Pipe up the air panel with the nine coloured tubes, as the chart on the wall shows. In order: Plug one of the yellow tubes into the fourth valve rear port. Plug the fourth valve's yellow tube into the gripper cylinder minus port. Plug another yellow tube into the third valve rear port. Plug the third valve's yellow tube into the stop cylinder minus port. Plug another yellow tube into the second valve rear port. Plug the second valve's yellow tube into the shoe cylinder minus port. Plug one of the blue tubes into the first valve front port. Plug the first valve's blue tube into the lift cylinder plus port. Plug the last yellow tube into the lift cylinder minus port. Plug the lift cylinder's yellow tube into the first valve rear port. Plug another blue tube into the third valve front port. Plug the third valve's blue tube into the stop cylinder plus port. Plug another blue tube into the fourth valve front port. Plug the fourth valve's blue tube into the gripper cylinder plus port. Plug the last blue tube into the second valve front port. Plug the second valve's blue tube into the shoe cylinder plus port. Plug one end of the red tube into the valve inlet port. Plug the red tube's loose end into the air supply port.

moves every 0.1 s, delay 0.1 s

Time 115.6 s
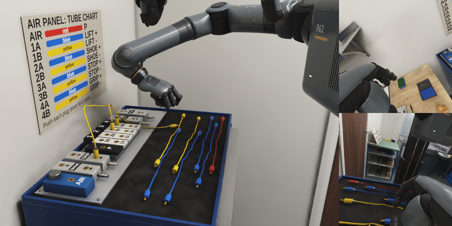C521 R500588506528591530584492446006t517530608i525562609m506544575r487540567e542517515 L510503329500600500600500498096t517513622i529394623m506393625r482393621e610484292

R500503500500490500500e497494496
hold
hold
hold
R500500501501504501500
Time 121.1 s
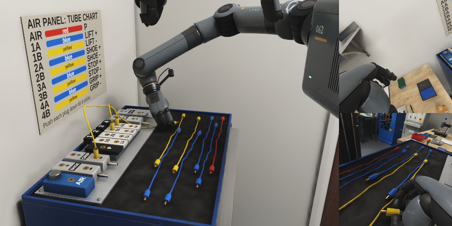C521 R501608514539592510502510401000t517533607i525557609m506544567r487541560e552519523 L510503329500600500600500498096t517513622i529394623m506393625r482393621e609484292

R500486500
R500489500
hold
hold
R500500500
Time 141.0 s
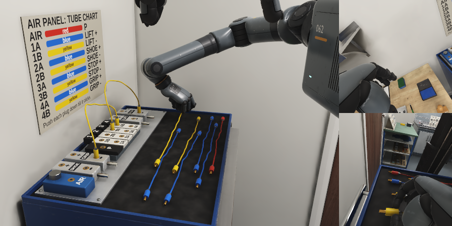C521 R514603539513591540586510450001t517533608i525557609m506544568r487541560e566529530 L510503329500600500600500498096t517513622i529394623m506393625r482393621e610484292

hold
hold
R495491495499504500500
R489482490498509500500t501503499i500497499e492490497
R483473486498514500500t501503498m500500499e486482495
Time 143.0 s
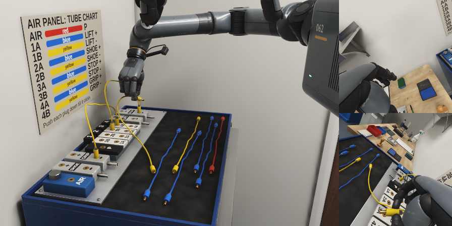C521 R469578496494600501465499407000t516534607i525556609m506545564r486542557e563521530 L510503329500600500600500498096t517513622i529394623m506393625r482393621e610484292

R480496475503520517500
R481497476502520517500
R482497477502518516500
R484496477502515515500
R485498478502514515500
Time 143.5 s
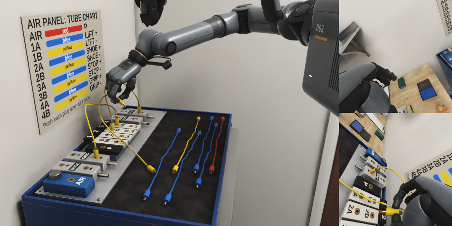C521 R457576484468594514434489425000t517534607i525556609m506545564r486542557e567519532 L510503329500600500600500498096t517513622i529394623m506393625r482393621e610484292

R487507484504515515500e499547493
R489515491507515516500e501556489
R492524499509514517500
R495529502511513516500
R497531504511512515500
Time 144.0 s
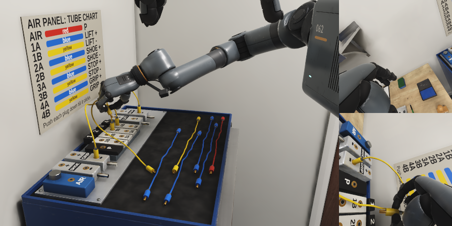C521 R450584479450579536422477443000t517534607i525556609m506545564r486542557e566542527 L510503329500600500600500498096t517513622i529394623m506393625r482393621e610484292

R497528503510511513500
R498523502508509510500
R499515501506506508500
R500508501504503504500t502507497
R501503500t502505498i500496499
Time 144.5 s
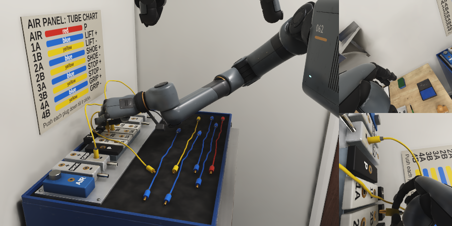C521 R448595481444562555418469451000t517534607i525556609m506545564r486542557e568562516 L510503329500600500600500498096t517513622i529394623m506393625r482393621e610484292

Rt502503498i500497499
Rm500499501r500500501
hold
Rt501504498m500499502
hold
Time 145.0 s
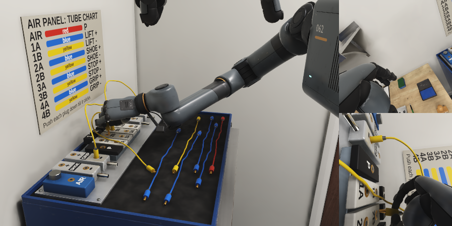C521 R448595481444562555418470451001t518533607i525556609m506544564r487542557e568562516 L510503329500600500600500498096t517513622i529394623m506393625r482393621e610484292

hold
hold
hold
R498502504501500502500r500500501
R497505506501500503500t502505498i500496497m500500499
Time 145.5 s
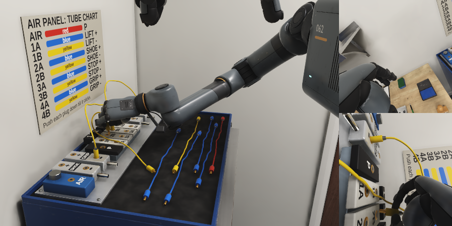C521 R448595481444562555418469451000t517533607i525556609m506544566r487542558e568562516 L510503329500600500600500498096t517513622i529394623m506393625r482393621e610484292

R497505505r500500499
R498502503m500501499
R498501502t501505498m500501499
R498501501i500496498
R497501501
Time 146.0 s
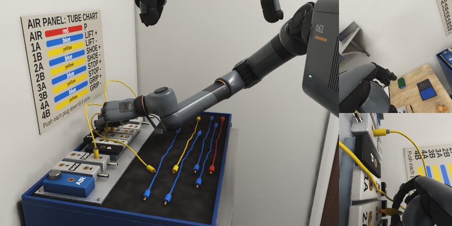C521 R447597484443560556419468451001t518533607i525556609m506545564r486542557e569563515 L510503329500600500600500498096t517513622i529394623m506393625r482393621e610484292

R497501501
R498502502
R499502502e498497501
R501502499
R503501497
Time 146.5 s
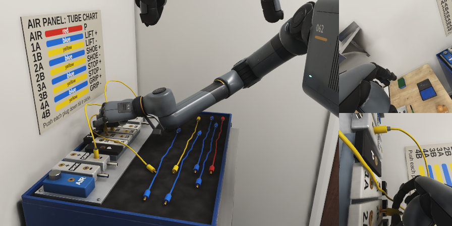C521 R445598484442560556419468451001t517534607i525556609m506545564r486542557e568563515 L510503329500600500600500498096t517513622i529394623m506393625r482393621e610484292

R505501495
R505501495t502506498i499495498
R504502495t503507497i500494497m500500499
R504503495t503508497i499493497
R503505497t503509496i499492496
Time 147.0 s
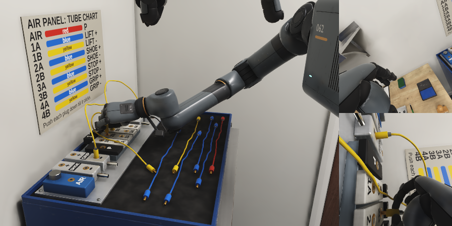C521 R447598482442560556419468451001t516534607i525556609m506545564r486542557e569563515 L510503329500600500600500498096t517513622i529394623m506393625r482393621e610484292

R501506498t502510496i499490495
R499506499t502511495i499490494
R499505500
hold
hold
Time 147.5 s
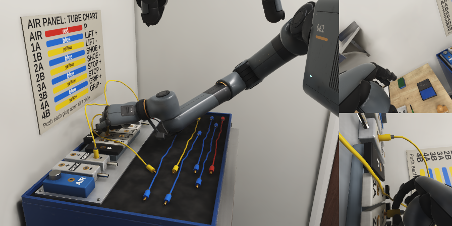C521 R448599481442560556419468451000t515534607i525556609m506545563r486542557e569564514 L510503329500600500600500498096t517513622i529394623m506393625r482393621e610484292

hold
hold
R500501500t504510496m500500501
R500500500t504505498i500496497m500499505r500499503
R500499500t503499500i500502499m500498508r500500506
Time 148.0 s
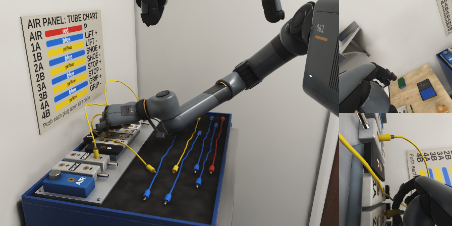C521 R448599481442560556419468451000t515534607i525556609m506545564r486542557e569564514 L510503329500600500600500498096t517513622i529394623m506393625r482393621e610484292

Rt502497500i500505499m500497509r500498509
R499498501498500499500t502497500i500506500m500500507r500498508
R499496501495499497500r500499505
R499493501491499494500i500502500
R498492502488498493500
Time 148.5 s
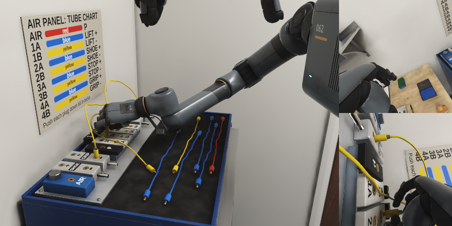C521 R448598482444565552418468452005t517531607i525562609m506543574r487540567e569563515 L510503329500600500600500498096t517513622i529394623m506393625r482393621e610484292

R498492502488498493500i500499500
R499492501489499493500
R499494501492499495500m500500501
R499496501495499496500
R500498501497499498500
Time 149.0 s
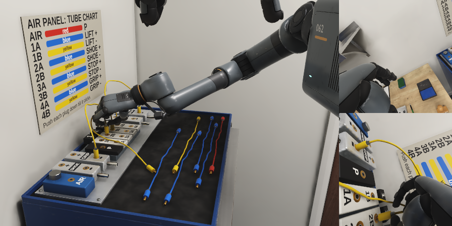C521 R447595482452579537416469456006t517531607i525562609m506544575r487540567e568557520 L510503329500600500600500498096t517513622i529394623m506393625r482393621e610484292

hold
hold
R500500500
hold
R500500500500501499500t500504500i500495500
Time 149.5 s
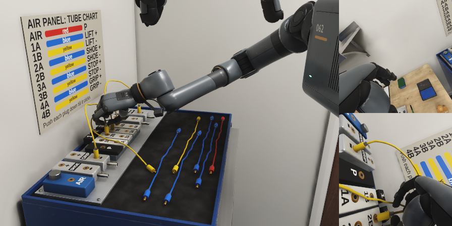C521 R447594482452580535416469456006t517531607i525561609m506544575r487540567e568556520 L510503329500600500600500498096t517513622i529394623m506393625r482393621e610484292

R499501501
R499502501500501499500t500504500i500495500
R499502501t500503500i500495500
R500502500t500503500i500495500
R500502500t500498500i500495500
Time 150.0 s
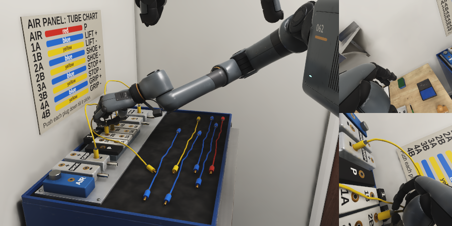C521 R447595482454581536415470458000t517535608i525555609m506544575r487540567e567556520 L510503329500600500600500498096t517513622i529394623m506393625r482393621e610484292

Rt500501499i500498499r500500499
Rt501507497i499494496m500500497r500500497
Rt502512495i499490494
Rt502513494i499489493m500500497r500500497
R500503500t503512494m500500497r500500497
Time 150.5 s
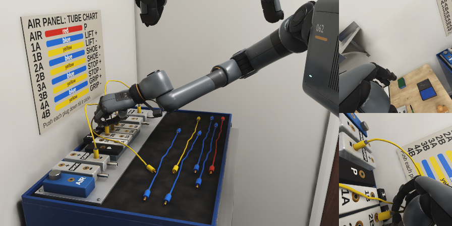C521 R447595482454581536415470458000t516536607i524552608m506544573r487540565e567556520 L510503329500600500600500498096t517513622i529394623m506393625r482393621e610484292

R500506501m500500497r500500497
R500509501t504511495i499490494m500500497r500500497
R500512502m500500497r500500497
R500514503
R500516503m500500497r500501497
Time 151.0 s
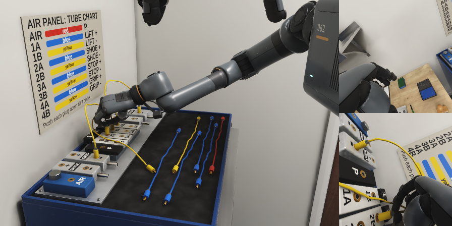C521 R447596482453581535415469457000t515538606i524551608m506544568r487540560e567557519 L510503329500600500600500498096t517513622i529394623m506393625r482393621e610484292

R500518503
R500517503m500500497r500501498
R500518503
Rm500500497r500501499
hold
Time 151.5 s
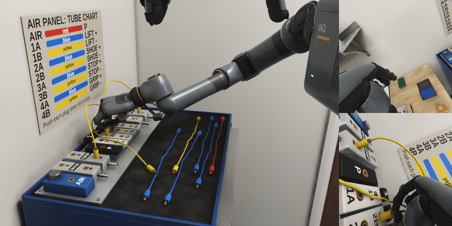C521 R447597482452580535415468457000t514538605i524552607m506544565r487542557e567558519 L511503329499600500600501498096t517513622i529394623m506393625r482393621e610484292

hold
hold
R501514503
R501510503
R500506502
R500502502
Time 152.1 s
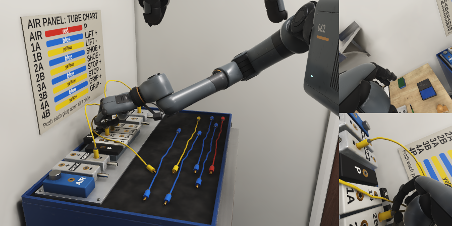C521 R447597482453581535415469458000t515539605i524552608m506544563r486542557e567557519 L510503329500600500600500498096t517513622i529394623m506393625r482393621e610484292

R500499501
R500498501500500500500
R500498501t504510495i499489493m500501500
Rt503507497i499492495
Rt503506498i499493497r500501499
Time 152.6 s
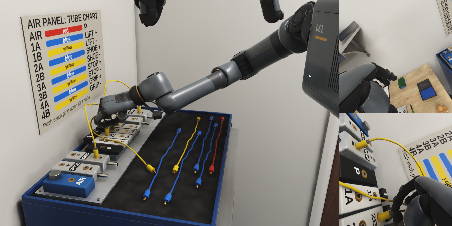C521 R447597482454581535415470458000t515538606i524551608m506544563r486542557e567557519 L510503329500600500600500498096t517513622i529394623m506393625r482393621e610484292

Rt503505498i499495497
Ri499494497
R500500501t503503499i500498498m500499503r500499502
R501501500t503497500i501506499m500498507r500499505
R504499497t502493501i501511500m500499507r500497509
R507496493t502492501i501511500m500499508r500499507
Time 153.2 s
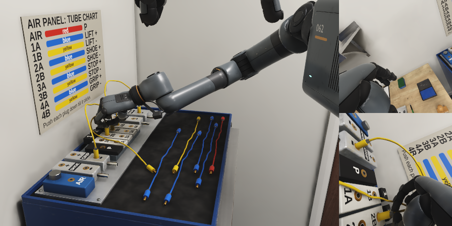C521 R447597482454581535415470458000t516537607i525554608m506544568r487542559e567557519 L510503329500600500600500498096t517513622i529394623m506393625r482393621e610484292

R508491491498500498500m500500506r500499505e499493505
R510485489497500496500r500500503e497488507
R513477485495501494500t500499500i500500501r500499502e496484508
R517473481492501491500t500501500
R523482476488501487500t500501500i500499500
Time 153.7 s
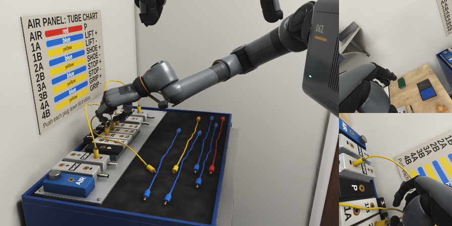C521 R453588475459586530412472461007t517530608i525563609m506543575r487540567e567552522 L510503329500600500600500498096t517513622i529394623m506393625r482393621e610484292

R528493472484501483500
R531502471483501481500
R531506470482501481500
R532508470481501481500
R532509470481501482500
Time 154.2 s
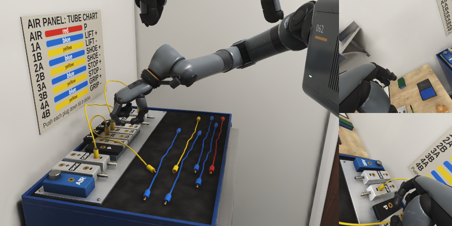C521 R468587460486599504406488468006t517531608i525562609m506543575r487540567e566548524 L510503329500600500600500498096t517513622i529394623m506393625r482393621e610484292

R528512473483502483500
R524517477484502485500
R515525486487501488500
R505531494491500491500
R500530499494500494500
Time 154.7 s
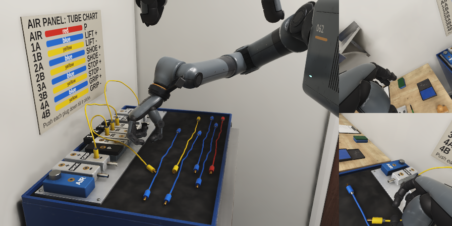C521 R483598445516595472404508472006t517531608i525562609m506543575r487540567e569553523 L510503329500600500600500498096t517513622i529394623m506393625r482393621e610484292

R499524500495501497500
R500513501
R501504500499500499500
hold
R500500500
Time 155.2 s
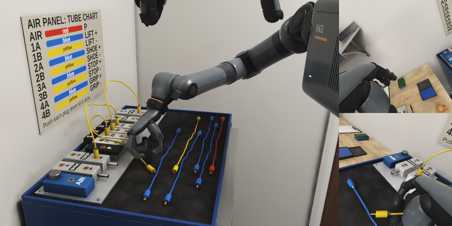C521 R483607445521592466405511472006t517531608i525562609m506543575r487540567e570557521 L510503329500600500600500498096t517513622i529394623m506393625r482393621e610484292

hold
hold
R500500501
R500500501
hold
hold
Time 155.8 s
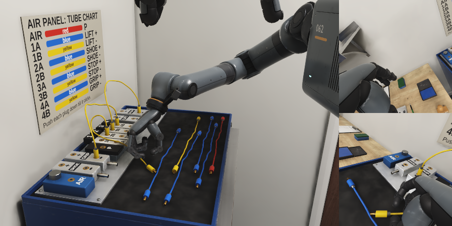C521 R483607445521592466405511472006t517531608i525562609m506543575r487540567e570557521 L510503329500600500600500498096t517513622i529394623m506393625r482393621e610484292

R501502496500497501500
R502504492500494501500
R502505490500492500500
R502506489500491500500
R502506491500493501500
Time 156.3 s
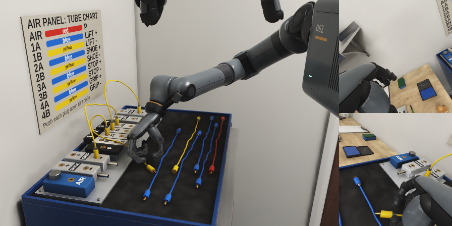C521 R484609442523592468408510463006t517531608i525562609m506543575r487540567e568557520 L510503329500600500600500498096t517513622i529394623m506393625r482393621e610484292

R501507495500496501500
R501507498500498500500
R501508500
R500508500
R500508500
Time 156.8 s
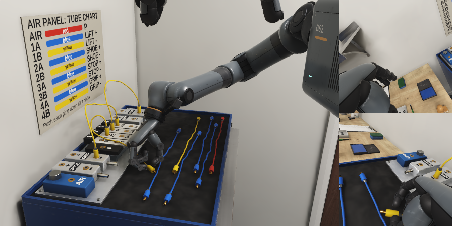C521 R484613440525592470410510457006t517531608i525562609m506543575r487540567e567558518 L510503329500600500600500498096t517513622i529394623m506393625r482393621e610484292

R500505500
hold
hold
Ri500499500
Rt500504500i500495500
hold
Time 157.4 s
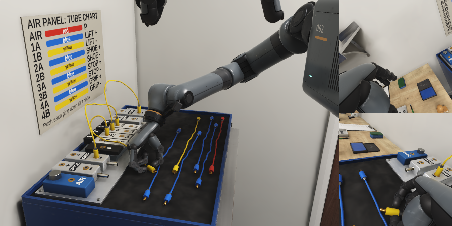C521 R484614440525592470410510457005t518531608i525562609m506543575r487540567e567559518 L510503329500600500600500498096t517513622i529394623m506393625r482393621e610484292

Ri500495500
Rt500499500i500499500
Rt500502499i500497499m500500499r500500499
Rt500503498i500496497m500500497r500500497
Ri500496498
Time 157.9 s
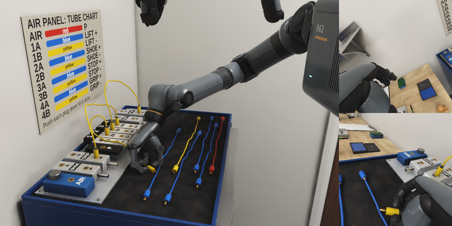C521 R484614440525592470410510457002t518533608i525558609m506543575r487540567e567559518 L510503329500600500600500498096t517513622i529394623m506393625r482393621e610484292

Rt500504499m500500497r500500497
Rt500502499i500498499m500500497r500500497
Rt500502500m500500497r500500497
Ri500498499m500500497r500501498
hold
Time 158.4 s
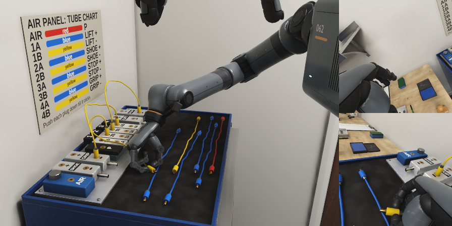C521 R484614440525592470410510457001t517533607i525557609m506543570r487540562e567559518 L510503329500600500600500498096t517513622i529394623m506393625r482393621e610484292

R500498500
R500495500
R500493500
R500492500
R500488500
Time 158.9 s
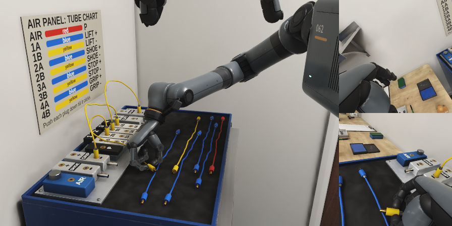C521 R484613440525592470410510457001t517533608i525557609m506543568r487541561e567558518 L510503329500600500600500498096t517513622i529394623m506393625r482393621e610484292

R500484501
R500484501
R500486500
R500492500
hold
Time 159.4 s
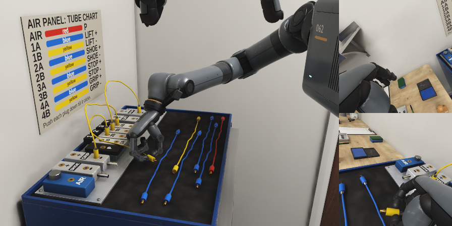C521 R484605440525592470410510458001t517533608i525557609m506543568r487541561e566556520 L510503329500600500600500498096t517513622i529394623m506393625r482393621e610484292

hold
R497488498503500502500
R493475496506500505500t501503499i500497499
R488465495508501509500t501504499r500500499
R485462492511501511500m500501499
